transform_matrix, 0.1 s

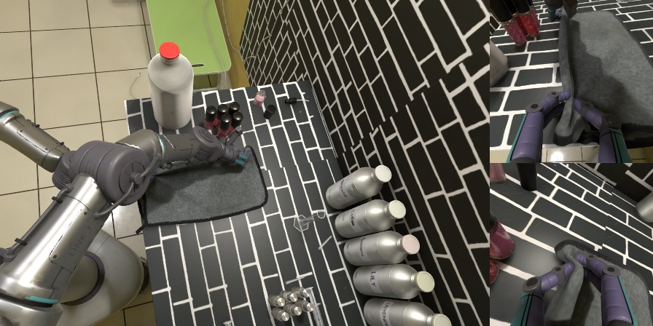R 508 -281 822, 53 -49 -69, -33 -87 36, 0, tips 0 -2 91, 8 8 95, -8 8 95. L 340 -128 821, 57 -55 -61, -76 -63 -15, 2, tips 0 7 94, 8 -6 95, -8 -8 95. Camera 192 -315 1545, 38 3 -92, 51 -84 19
right matrix: 0.779 -0.335 0.530 0.508 -0.038 -0.869 -0.493 -0.281 0.626 0.364 -0.690 0.822; gripper: 0.000; thumb: 0.000 -0.002 0.091; index: 0.008 0.008 0.095; middle: -0.008 0.008 0.095
left matrix: 0.301 -0.765 0.570 0.340 -0.557 -0.626 -0.546 -0.128 0.774 -0.153 -0.614 0.821; gripper: 0.002; thumb: 0.000 0.007 0.094; index: 0.008 -0.006 0.095; middle: -0.008 -0.008 0.095

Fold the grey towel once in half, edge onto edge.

right matrix: 0.786 -0.323 0.527 0.509 -0.023 -0.867 -0.498 -0.282 0.618 0.379 -0.689 0.841; thumb: 0.000 0.016 0.078; index: 0.008 -0.012 0.084; middle: -0.008 -0.012 0.084
left matrix: 0.345 -0.746 0.569 0.341 -0.513 -0.658 -0.552 -0.129 0.786 -0.102 -0.609 0.842; gripper: 0.000; thumb: 0.000 -0.022 0.065; index: 0.008 0.020 0.076; middle: -0.008 0.020 0.076
